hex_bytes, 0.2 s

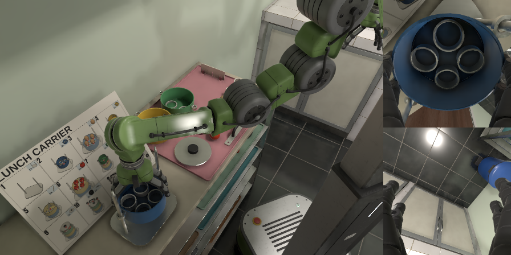R 734 657 1137, 0 100 0, -100 0 7, 126, tips 18 -74 147, 18 74 147, -18 74 147, -18 -74 147. L -147 738 448, 0 100 0, 98 0 21, 126, tips 18 75 145, 18 -73 146, -18 -73 146, -18 75 145. Base. Camera 859, 0 72 69, 100 0 0

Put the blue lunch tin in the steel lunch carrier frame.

8008008008008008000008008008008008008008008008008008008008047EE948800800800111800800800800800800800800800800800800800800800
